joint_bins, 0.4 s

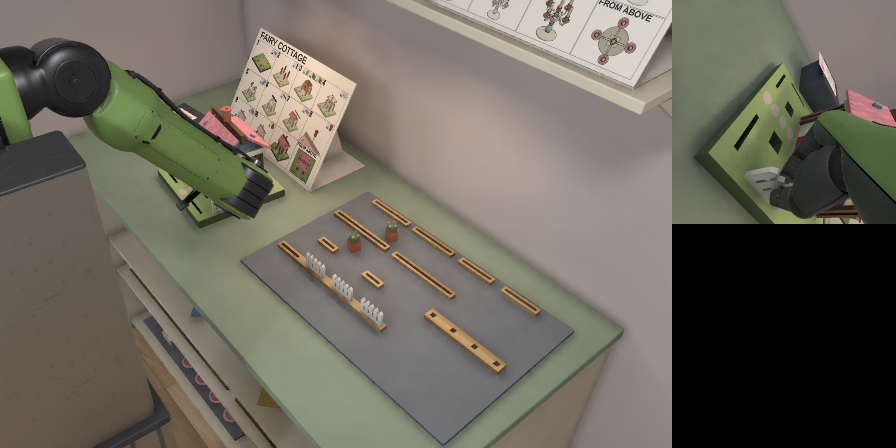R joints -17 40 83 -32 19, 378 -515 872, 0 -46 -89, 100 -6 3, 0, tips 16 41 124, 16 57 125, 7 45 63, -10 43 55. Torso joints 890. Base. Camera -804 22 1859, 61 -46 -64, -59 -81 1

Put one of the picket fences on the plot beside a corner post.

130 126 123 132 125 0 128 128 128 128 128 128 128 128 128 128 128 128 128 128 128 128
